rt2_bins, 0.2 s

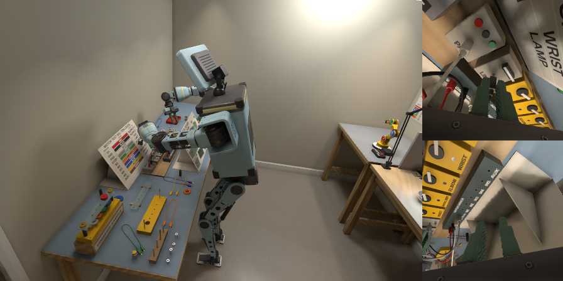R 431 -361 188, -48 36 -80, -68 -73 8, 21. L 485 -92 83, -26 -24 -94, 74 -67 -3, 11. Base. Camera -75 1257 995, 11 -86 -49, -98 -17 8

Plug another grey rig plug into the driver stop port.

0 128 128 128 128 128 128 206 128 128 124 128 128 128 255 128 128 128
